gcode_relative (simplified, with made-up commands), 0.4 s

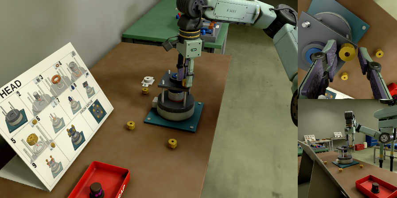R 604 -106 184, 0 0 -100, -55 83 0, 36. Base. Camera 451 714 643, 28 -79 -55, -95 -32 -1

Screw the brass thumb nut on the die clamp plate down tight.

G91 G1 X-0.3 Y0.2 Z-0.5 A0.1 B-0.1 C46.7 S36.1
